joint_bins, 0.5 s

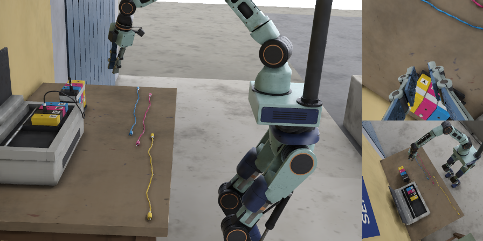R joints 21 38 10 81 -22 46 -42, 652 -207 190, 24 -23 -94, -62 71 -33, 24. Torso joints 356. Base. Camera 370 1741 737, 0 -93 -37, -100 -1 4

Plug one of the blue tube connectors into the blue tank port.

129 138 118 116 97 147 86 44 128 128 128 128
